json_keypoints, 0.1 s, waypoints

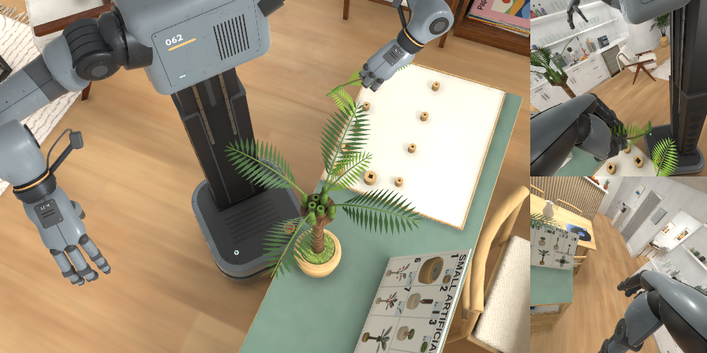R 424 -360 556, 0 0 -100, 100 0 0, 96, tips 17 -13 122, 29 106 123, 6 107 125, -18 107 121. L 206 355 322, -26 -11 -96, -31 95 -2, 0, tips 17 -39 123, 24 -53 125, 6 -51 124, -13 -49 121. Base. Camera 867 -141 1417, -43 12 -89, 42 90 -8
{"right": {"points": [424.2, -360.0, 676.3, 366.2, -360.0, 556.3, 482.2, -360.0, 556.2], "thumb": [16.9, -12.6, 122.0], "index": [29.1, 106.0, 123.5], "middle": [5.6, 106.9, 124.6], "ring": [-18.0, 106.8, 121.1]}, "left": {"points": [237.2, 368.1, 436.6, 202.6, 364.8, 321.3, 208.8, 345.8, 321.7], "thumb": [16.8, -39.0, 123.0], "index": [24.0, -52.8, 124.7], "middle": [5.6, -51.0, 124.4], "ring": [-12.7, -48.8, 120.9]}, "base": [0.0, 0.0, 0.000]}

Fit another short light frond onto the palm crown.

{"right": {"points": [424.1, -360.1, 676.1, 366.1, -360.0, 556.1, 482.1, -360.1, 556.1], "thumb": [16.8, -12.6, 122.0]}, "left": {"points": [262.0, 317.2, 488.0, 241.1, 302.0, 370.4, 239.9, 282.3, 374.9], "thumb": [20.8, -67.5, 109.0], "index": [22.1, -34.7, 116.1], "middle": [5.6, -42.8, 120.0], "ring": [-12.8, -44.1, 118.6]}}
